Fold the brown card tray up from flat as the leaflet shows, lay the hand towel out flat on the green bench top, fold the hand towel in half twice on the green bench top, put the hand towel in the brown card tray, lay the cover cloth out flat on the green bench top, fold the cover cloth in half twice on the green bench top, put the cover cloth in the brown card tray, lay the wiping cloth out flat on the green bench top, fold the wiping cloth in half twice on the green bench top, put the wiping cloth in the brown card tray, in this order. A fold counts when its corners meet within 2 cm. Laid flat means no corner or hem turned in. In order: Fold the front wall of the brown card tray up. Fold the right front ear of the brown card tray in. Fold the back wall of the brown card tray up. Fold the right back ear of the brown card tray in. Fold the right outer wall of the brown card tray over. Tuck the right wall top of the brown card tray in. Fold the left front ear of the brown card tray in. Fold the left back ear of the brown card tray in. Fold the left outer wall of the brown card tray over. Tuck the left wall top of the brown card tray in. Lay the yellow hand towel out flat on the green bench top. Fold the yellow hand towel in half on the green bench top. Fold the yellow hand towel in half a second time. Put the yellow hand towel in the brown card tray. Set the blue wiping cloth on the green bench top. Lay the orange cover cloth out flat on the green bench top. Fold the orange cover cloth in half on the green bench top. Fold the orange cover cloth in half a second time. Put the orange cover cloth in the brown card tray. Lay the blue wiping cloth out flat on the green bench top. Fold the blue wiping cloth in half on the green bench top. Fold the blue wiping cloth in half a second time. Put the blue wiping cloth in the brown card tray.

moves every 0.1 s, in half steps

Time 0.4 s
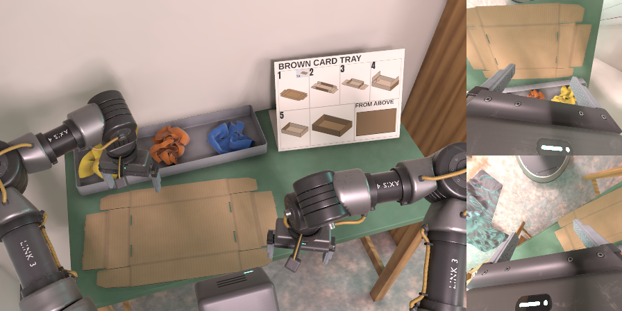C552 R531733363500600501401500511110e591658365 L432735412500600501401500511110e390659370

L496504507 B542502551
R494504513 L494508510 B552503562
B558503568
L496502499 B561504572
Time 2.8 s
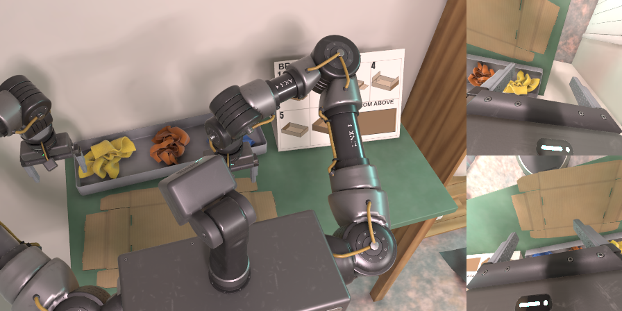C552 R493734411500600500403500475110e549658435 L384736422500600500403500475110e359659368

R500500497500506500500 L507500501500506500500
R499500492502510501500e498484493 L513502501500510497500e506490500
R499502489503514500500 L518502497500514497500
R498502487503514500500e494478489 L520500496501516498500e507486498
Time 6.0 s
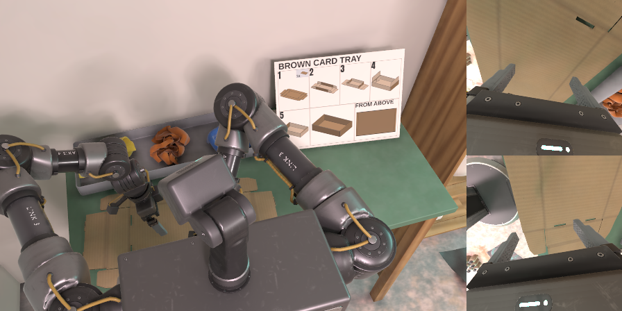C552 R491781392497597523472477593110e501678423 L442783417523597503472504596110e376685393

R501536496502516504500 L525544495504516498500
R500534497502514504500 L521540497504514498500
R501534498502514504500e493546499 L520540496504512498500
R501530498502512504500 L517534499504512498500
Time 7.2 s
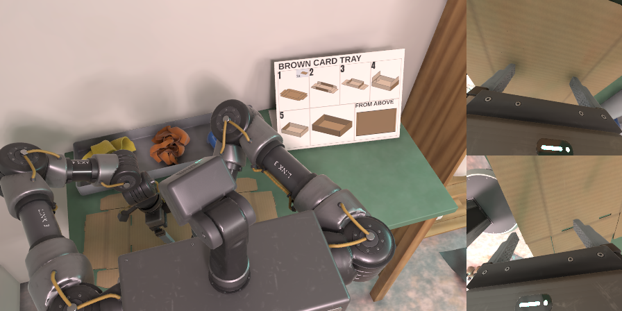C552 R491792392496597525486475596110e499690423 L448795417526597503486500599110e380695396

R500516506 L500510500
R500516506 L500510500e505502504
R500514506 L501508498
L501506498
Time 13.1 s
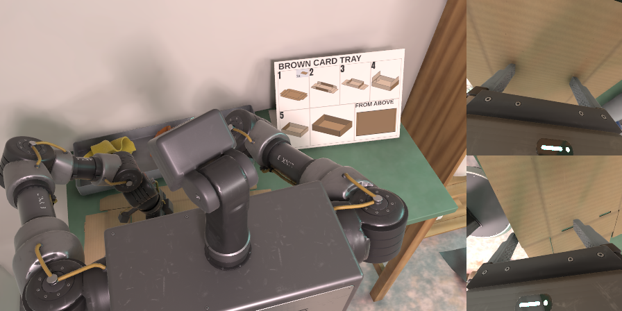C552 R494797395494594534485466593110e504697422 L448796417525597504486500599110e385690397

R498504511
R498500511
R499500510
R499498507
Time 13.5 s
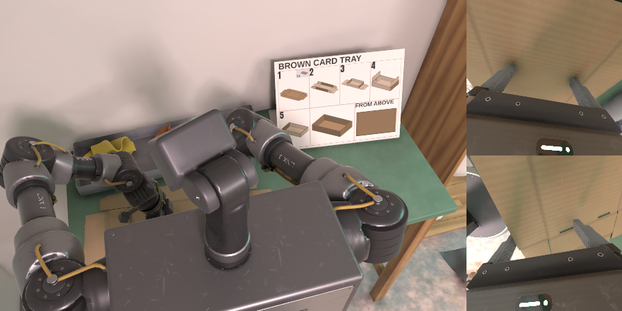C552 R493797396494594533485466593110e505697423 L448796417525597504486500599110e385690397

R500494506
R500492506
R500492506
R500490506
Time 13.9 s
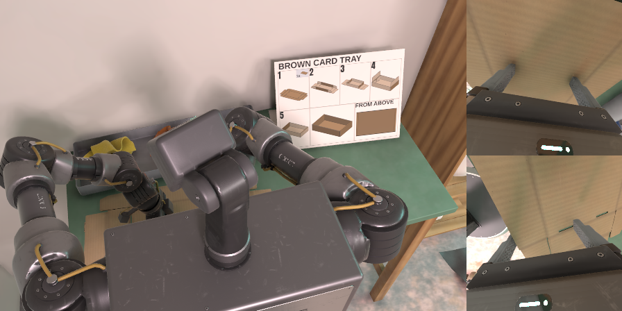C552 R493796396494594533485466593110e505696423 L448796417525597504486500599110e385690397

R500488506
R500488506
R500490506
L500516497
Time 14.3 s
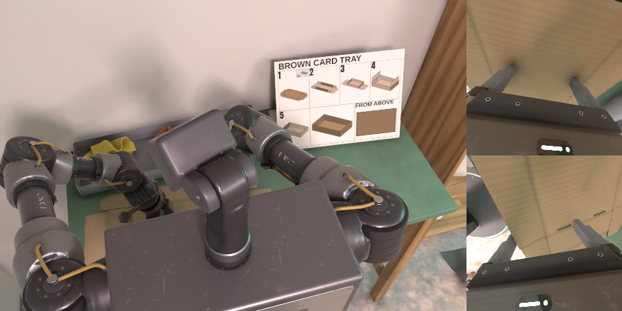C552 R494795397494594534485466593110e505695423 L448796417525597504485500599110e385690397

hold
R499496504
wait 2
R498492506
R498486509
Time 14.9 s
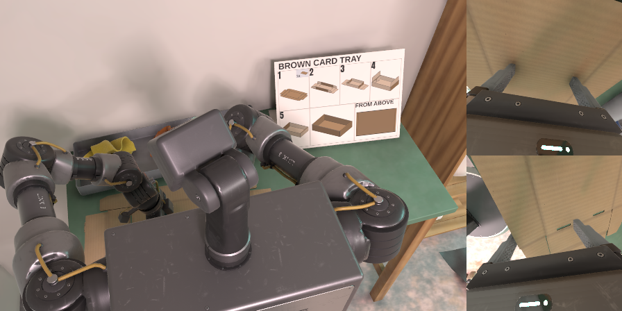C552 R494794397494594534485466593110e505694423 L448796417525597504485500599110e385690397

R498480511
R497476513
R495476515
R494478516
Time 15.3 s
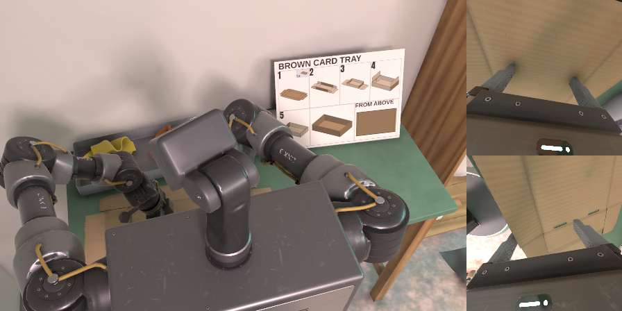C552 R494790398494594533484466593110e505691425 L448796417525597504485500599110e385690397

R494478519
R494478522
R493478526
R493478529
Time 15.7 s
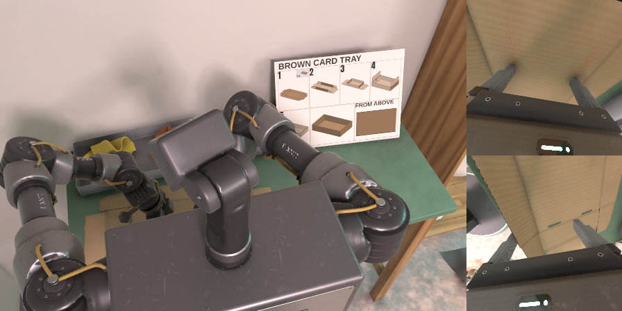C552 R493786401495594533484466593110e507686427 L448796417526597504485500599110e385690397

R492480530
R491480532
R491482532
R491484529
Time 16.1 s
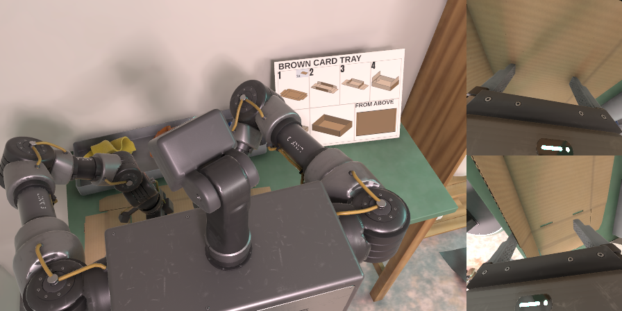C552 R493782405495594533484467593110e511682430 L448796417526597504485500599110e385690397

R491486529
R492488530
R492492530
R493496529
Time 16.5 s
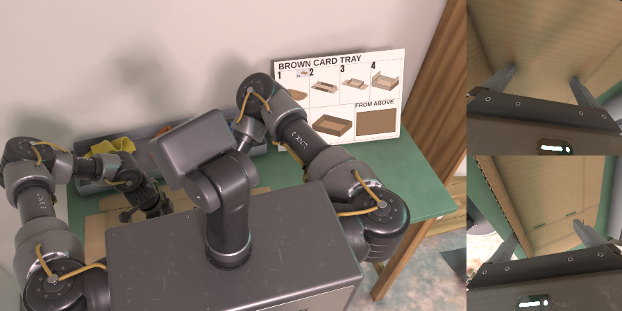C552 R492781410495594533484467593110e515679432 L448796417526597504485500599110e385690397

R493500526
R494502522
hold
hold
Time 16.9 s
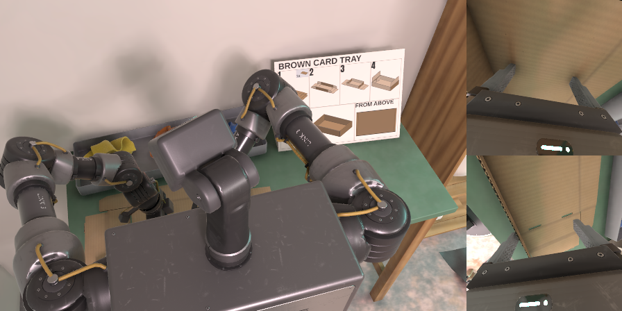C552 R491781413495594532484467593110e517679434 L448796417526597504485500599110e385690397

hold
R497500500
R499498492
R500496484
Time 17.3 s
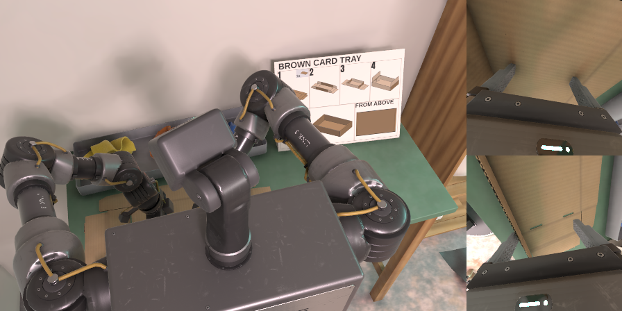C552 R492780411495594533484467593110e516679433 L448796417526597504485500599110e385690397

R501496480
R503500476
R501504474
R500504484
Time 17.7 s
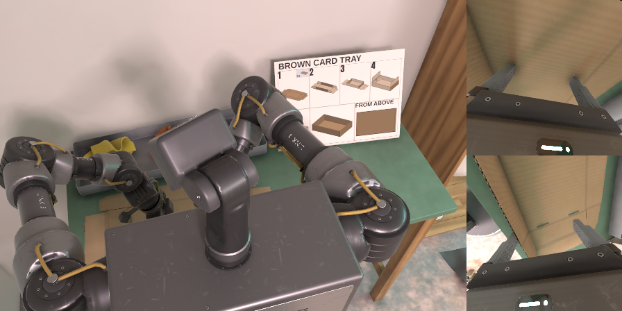C552 R492781406494594534485466593110e511680430 L448796417526597504485500599110e385690397

R500500494
R500500500
hold
hold
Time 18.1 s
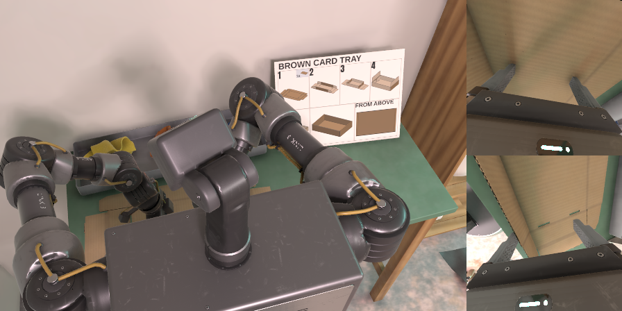C552 R492781406494594534485466593110e510681430 L448796417526597504485500599110e385690397

hold
R494504495
R489510488
R488514484
R486512485
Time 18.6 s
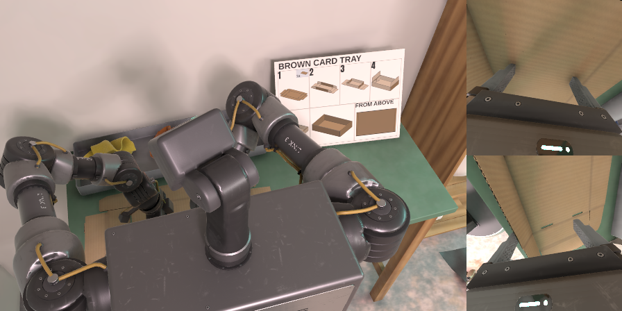C552 R491782404494594534485466593110e508682428 L448796417526597504485500599110e385690397

R486512485 L498508493
R488512487 L498500493
R492508491 L500494497
R497502497 L506490505500500500488
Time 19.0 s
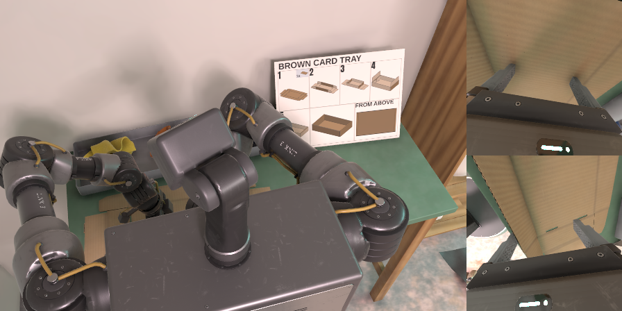C552 R489784401494594533485466593110e505685426 L447796417525597504486500599110e385690396

L520490520500498500500
L529496528500496500486
L525504527
L512510516500498500500
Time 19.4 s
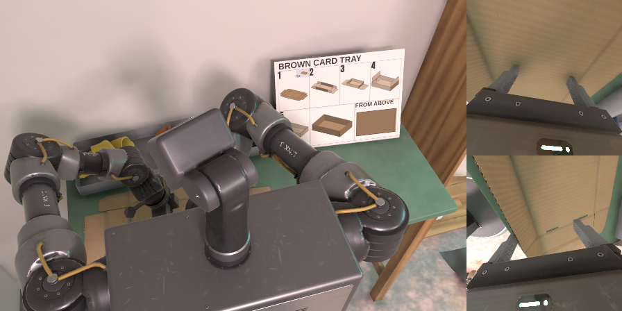C552 R489784401494594534485466593110e505685426 L452795421525597504484500599096e389690399

L503516505
L499518502
L498516499
hold
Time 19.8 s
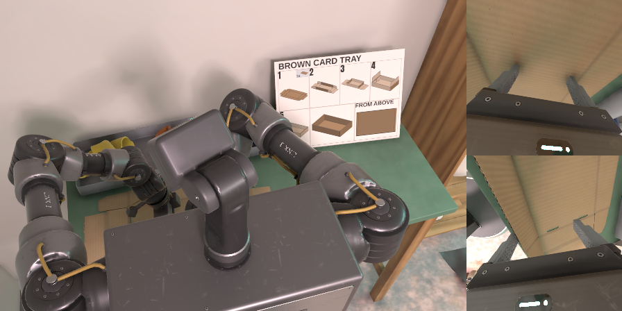C552 R489784400494594534485466593110e505685426 L452796422526597504483500599096e390691399

hold
hold
hold
hold
hold
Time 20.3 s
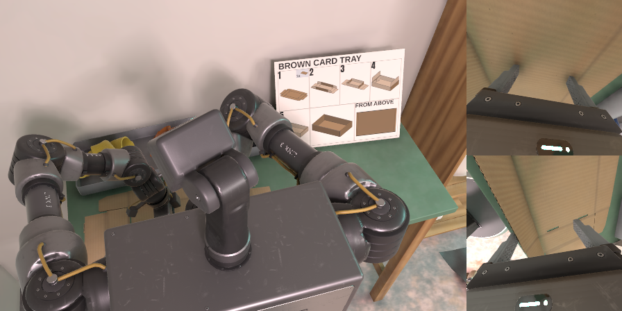C552 R489784401494594534485466593110e505685426 L452796422526597504483500599096e390691399

R499502504
hold
hold
R500500503
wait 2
R499500510
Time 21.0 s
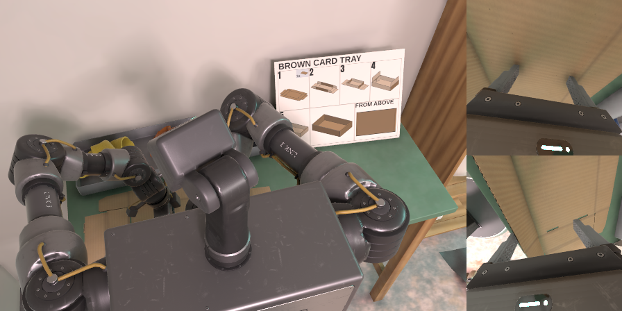C552 R489784401494594534485466593110e505685426 L452796422526597504483500599096e390691399

R497498516
R495492524
R496486529
R495482530
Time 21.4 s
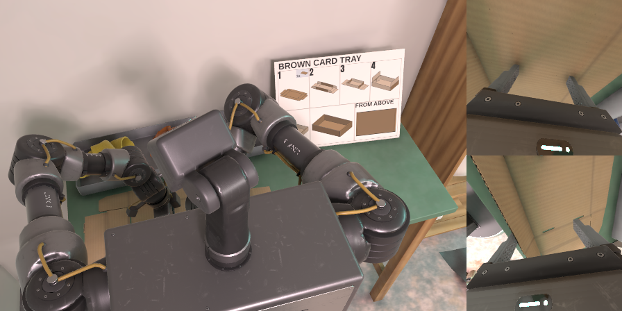C552 R488783404494594534485466593110e508683428 L452796422526597504483500599096e390691399

R494484532500498500500
R492488533
R495494533e521482513
R494498534
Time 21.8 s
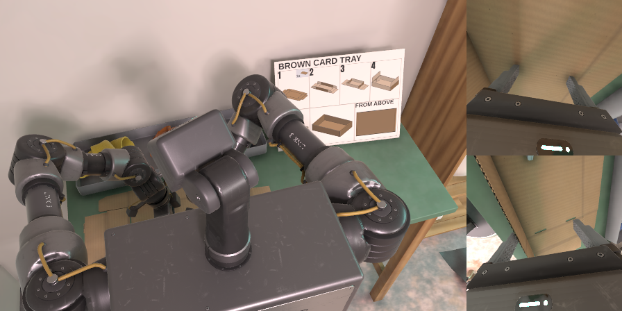C552 R487780410494594533484466593110e512679431 L452796422525597504483500599096e390691399

R493502536
R494508537
R494512537
R495514533
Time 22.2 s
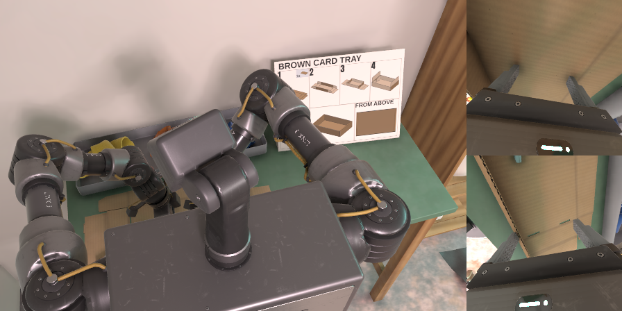C552 R486781415494594533484467593110e517678433 L452796422526597504483500599096e390691399

R496516529
R497518524
R497518521
R498518517
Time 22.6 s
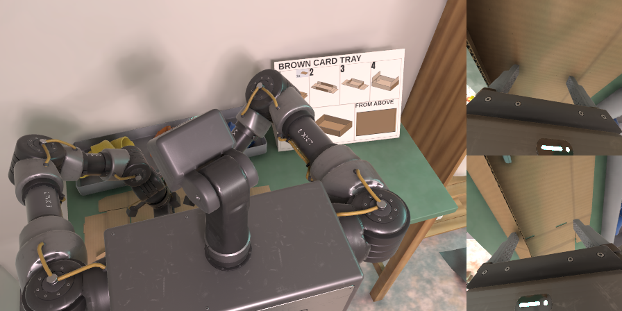C552 R485783419494594532484467593110e520680435 L452796422526597504483500599096e390691399

R500516516
R499516513
R499516513
R499514510
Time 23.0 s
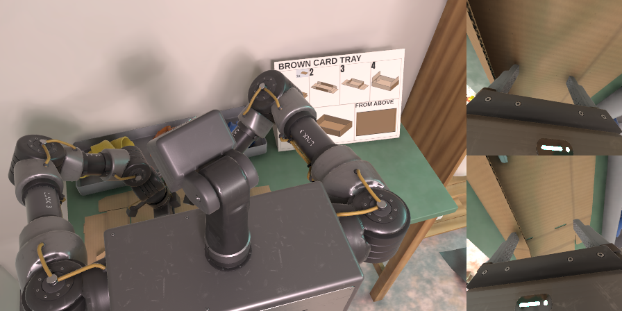C552 R485784421494595532484468593110e521680435 L452796422526597505483500599096e390691399

hold
hold
hold
hold
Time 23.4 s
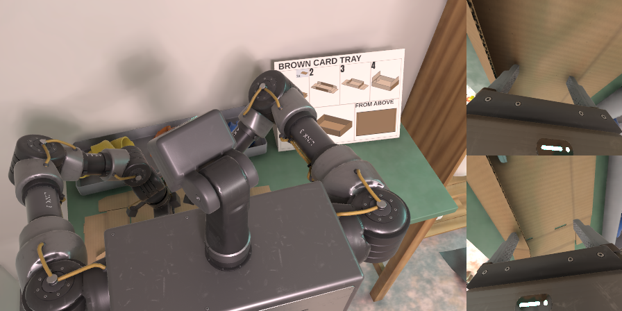C552 R485785421494595532484468593110e521681435 L452796422526597505483500599096e390691399

hold
hold
hold
hold
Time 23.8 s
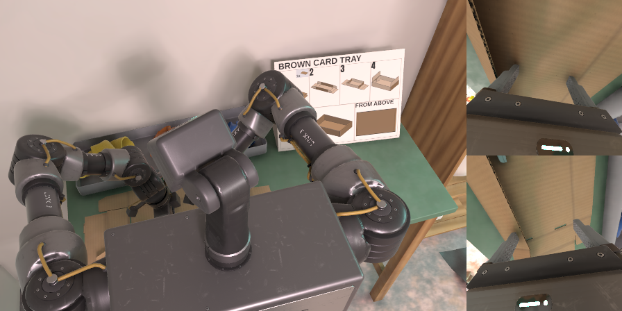C552 R485785421494595532484468593110e521681435 L452796422526597505483500599096e390691399

hold
R500504503
R501498498
R502492491
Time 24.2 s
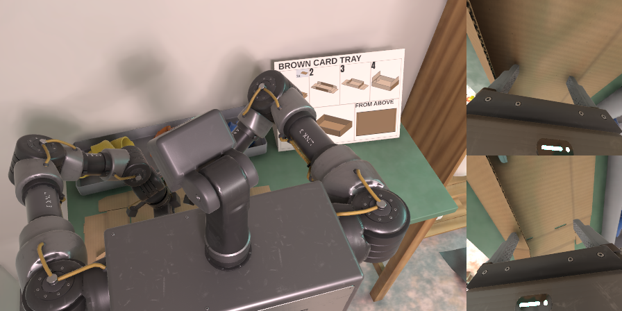C552 R485784421494594532484467593110e520680435 L452796422526597504483500599096e390691399

R503486484
R504484477
R505486473
R505490470
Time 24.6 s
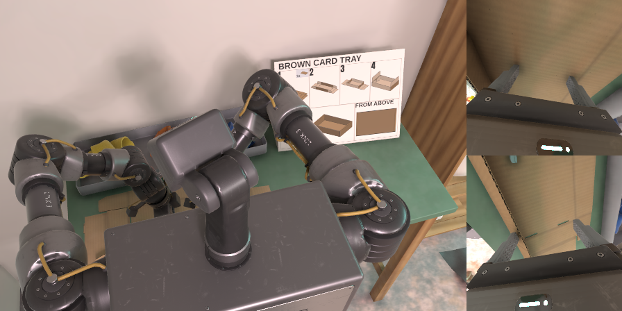C552 R486781417494594533484466593110e517679434 L452796422526597504483500599096e390691399

R503492469
R503496469
R504500471
R504506474
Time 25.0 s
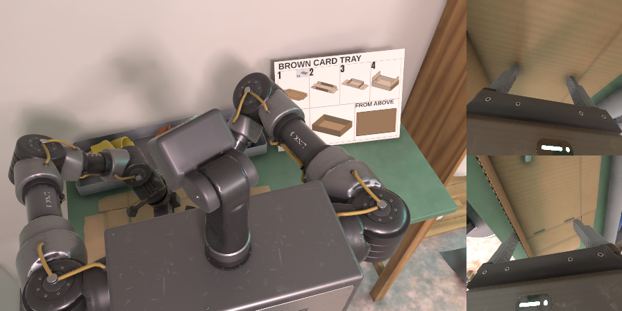C552 R487780409494594534484466593110e512679431 L452796422526597504483500599096e390691399

R503506481
R502506489
hold
hold
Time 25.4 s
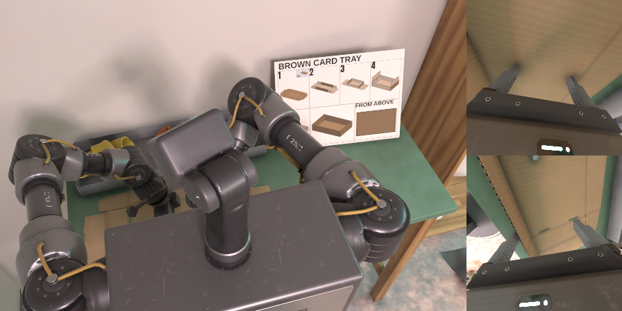C552 R487781406494594534484466593110e509680429 L452796422526597504483500599096e390691399

hold
R499500510
R498498517
R497496524
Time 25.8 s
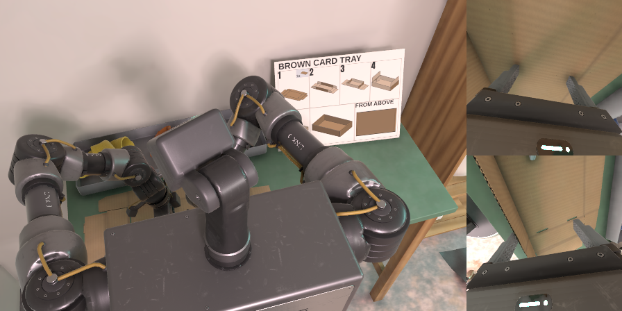C552 R487780408494594533484466593110e511680430 L452796422526597504483500599096e390691399

R496496529500498500500
R497498534
R496500539 L500516497500500500494
R494504537
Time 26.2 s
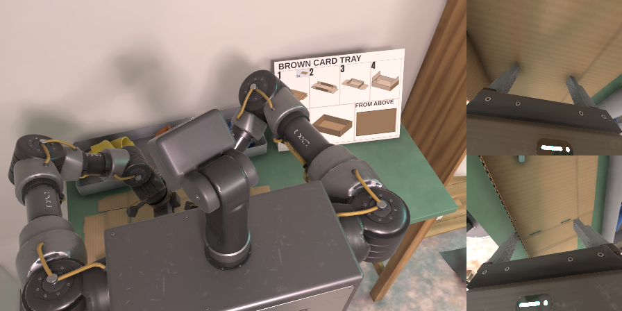C552 R487780413494594533483466593110e516678433 L452796422526597505483500599096e390691399

R491510537 L500516497500500500486
R493516536
R494522534e513506506 L498516499500500500494
R495526530
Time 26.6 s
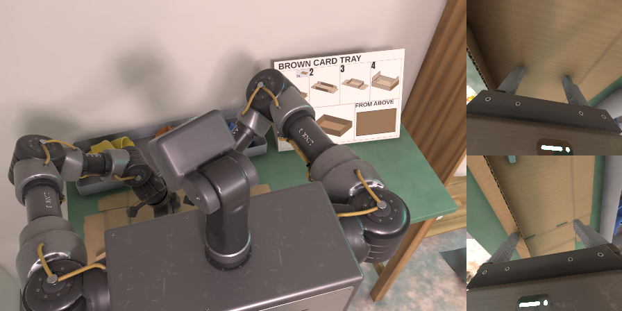C552 R485783420494594533483466593110e520679435 L452796422526597505483500599077e390691399

R496528526
R497530521
R500530518
R500534518e507532498
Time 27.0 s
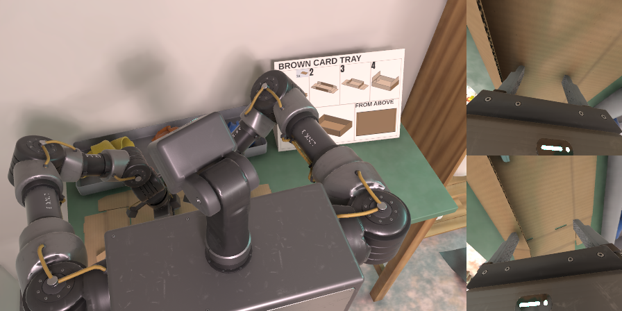C552 R485785422494595531483468593109e522681435 L452796422526597505483500599076e390691399

R500540518e508544497
R501542517e508550494
R502542515 L499516502
R502542513e498544490
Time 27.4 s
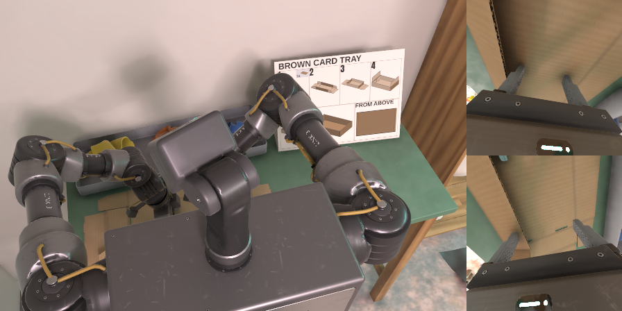C552 R485787423494596529482470594108e526684436 L452796422526597505483500599076e390691399

R502540513
hold
hold
R503534508
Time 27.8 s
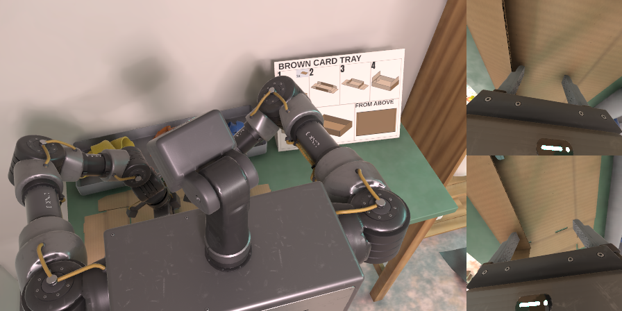C552 R484789424494595530483470594108e526686436 L452796422526597505483500599076e390691399

hold
hold
hold
hold
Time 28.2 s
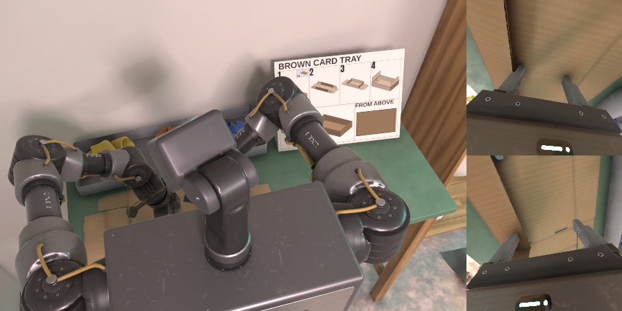C552 R484789424494595531483469593108e526687436 L452796422526597505483500599076e390691399

hold
R505520504
R503512503
R504502498
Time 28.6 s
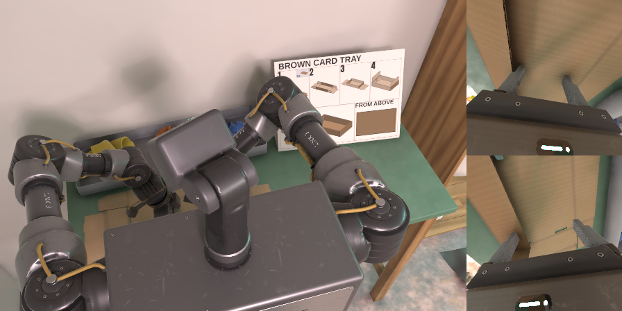C552 R484788424494595531483468593109e526686436 L452796422526597504483500599076e390691399

R505490494
R505480488
R504472483
R504472477
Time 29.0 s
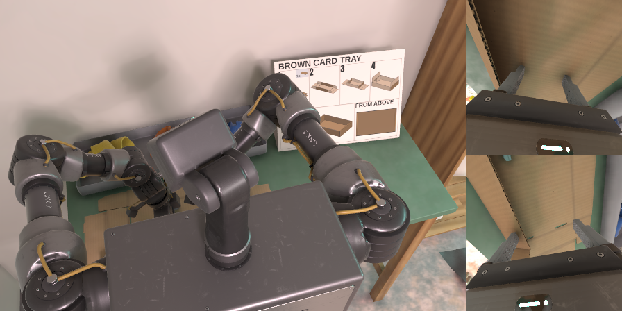C552 R486784421494594533483467593110e524684436 L452796422526597504483500599076e390691399

R505474473
R505482470
R505488467e459480486
R505494467e452476479
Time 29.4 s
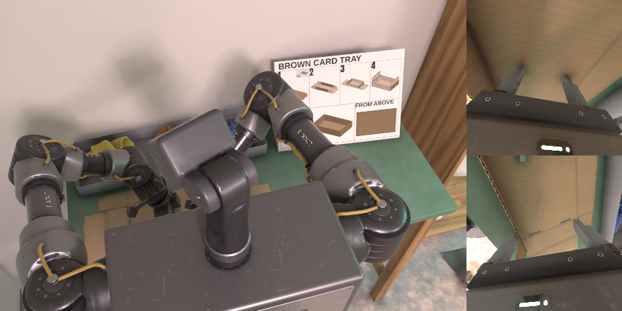C552 R487780415493594533483466593110e518680434 L452796422526597504483500599076e390691399

R505498467
R503502469
R505508473
R503506487
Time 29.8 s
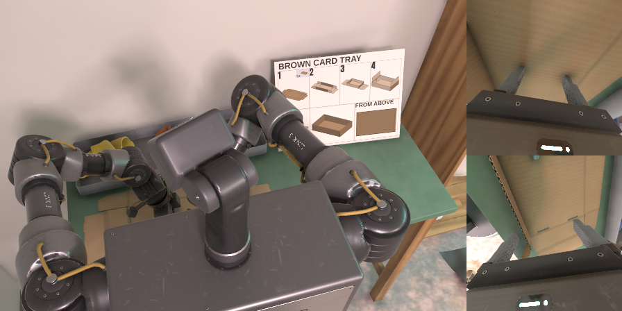C552 R488780408494594534483466592110e511679430 L452796422526597504483500599076e390691399

R501504496
hold
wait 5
R499504502
hold
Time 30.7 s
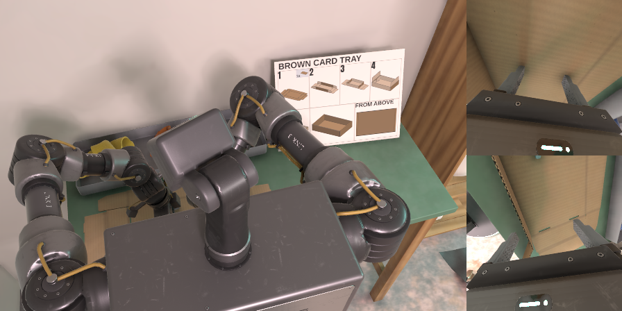C552 R488780407494594534483466592110e511680430 L452796422526597504483500599076e390691399

hold
hold
R505496491494500498486
R510490479489500498466
R516486466484500497500
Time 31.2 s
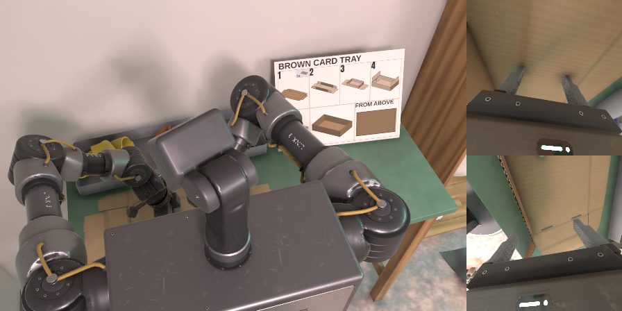C552 R489779405495595530483469594110e511679430 L452796422526597504483500599076e390691399

R520488459481500497460
R528490453477498496460e522490511
R535492451474498496460
R550502448473500495460
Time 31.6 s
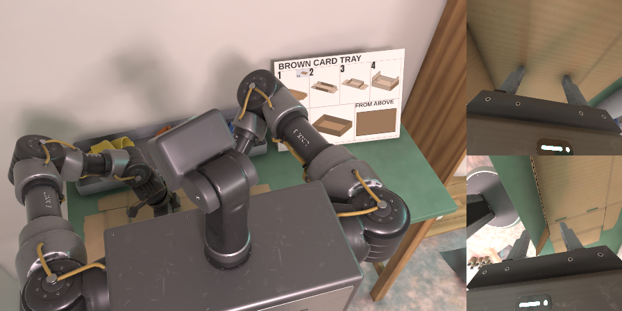C552 R494777395497599516481483597052e516678433 L452796422526597504483500599076e390691399

R563514449474500493460
R565524459478500494469
R556530472484500497500
R533534489490500499500
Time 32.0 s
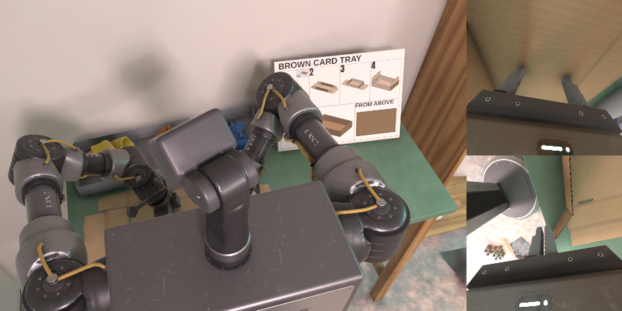C552 R506781386500600502481498598004e526685437 L452796422526597504483500599076e390691399

R516536500
R503538508
R498536514
R504524522
